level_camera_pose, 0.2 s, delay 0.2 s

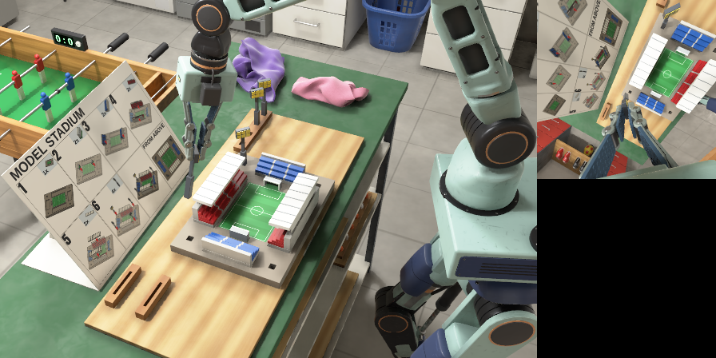R -139 761 925, -19 98 -8, 94 20 28, 9. Base. Camera 1016, 0 67 74, 100 0 0
R465690481481598492594520528009 B500500500

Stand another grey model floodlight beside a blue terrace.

R464705477480598491591522535000
